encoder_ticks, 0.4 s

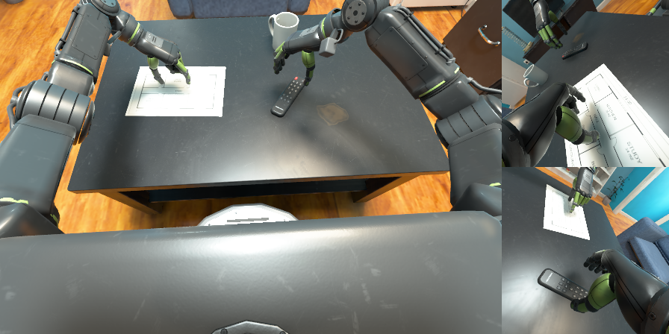R joints 59 39 -53 90 75 -69 -14, 545 -145 94, 0 0 -100, 59 81 0, 73, tips 15 2 124, 21 91 125, 4 91 125, -12 91 122, -27 91 109. L joints 67 19 -38 35 80 -94 -87, 595 202 44, -1 -1 -100, 7 100 -1, 45, tips 15 -5 124, 15 -88 125, 6 -43 74, -10 -40 66, -22 -39 60. Torso joints 11. Camera 81 -4 526, 40 -2 -92, -6 -100 0
2723,2495,1449,3077,2901,1257,1887,73,15,2,124,21,91,125,4,91,125,-12,91,122,-27,91,109,2809,2269,1611,2447,2960,984,1054,45,15,-5,124,15,-88,125,6,-43,74,-10,-40,66,-22,-39,60,11

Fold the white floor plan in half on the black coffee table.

2723,2495,1449,3077,2901,1258,1887,73,15,2,124,21,91,126,4,90,125,-12,91,122,-27,93,108,2786,2272,1613,2457,2958,998,1046,46,15,-5,124,15,-88,125,6,-43,74,-9,-40,66,-21,-39,60,11
